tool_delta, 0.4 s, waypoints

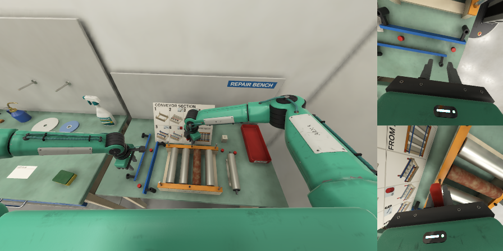R 20 662 436, 0 100 0, 52 0 -86, 15. L -295 642 277, 1 100 1, -7 1 -100, 37. Base. Camera 1674, 0 76 65, 100 0 0

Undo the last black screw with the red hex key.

R501503501500500396485 L500500500 B500500500
